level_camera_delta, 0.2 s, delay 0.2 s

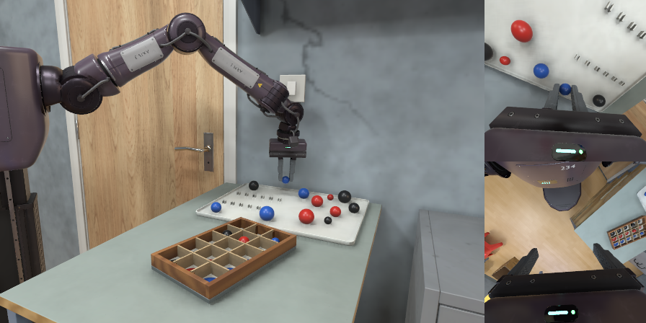R -493 -134 547, 0 100 0, 90 0 44, 110. L 141 267 1030, 1 99 15, -100 0 4, 22. Base. Camera 336, 0 21 98, 100 -1 0

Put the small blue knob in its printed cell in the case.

R500500499500500500500 L480482415500517500478 B500500500
